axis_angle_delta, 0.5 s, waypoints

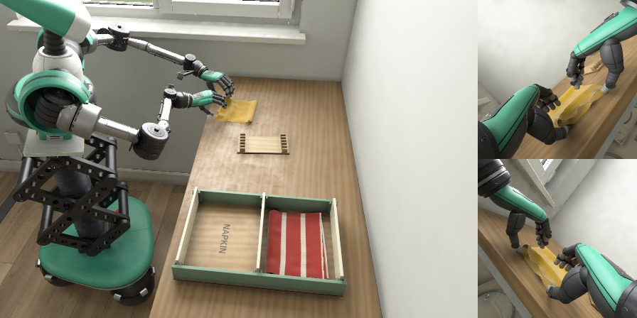R 594 87 39, 57 6 -82, 81 9 58, 44, tips 15 17 124, 21 77 125, 4 77 125, -13 77 121, -28 79 110. L 643 173 37, 39 -43 -81, -54 61 -58, 44, tips 15 -18 124, 21 -76 125, 4 -76 125, -13 -77 122, -28 -79 109. Base. Camera 341 -1290 975, 19 73 -66, 97 -24 0

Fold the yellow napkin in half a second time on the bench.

right position: -0.1 0.0 1.1; gripper: 4.0; thumb: 0.0 0.2 0.0; index: 0.0 -0.2 0.0; middle: 0.0 -0.1 0.0; ring: 0.0 -0.2 0.0; little: 0.0 -0.1 0.0
left position: 0.0 0.0 1.3; rotation: -0.14 0.09 0.99 0.4; gripper: 4.2; thumb: 0.0 0.0 0.0; index: 0.0 0.2 0.0; middle: 0.0 0.0 0.0; ring: 0.0 0.1 0.0; little: 0.0 0.2 0.0
base: 0.0 0.0 0.0
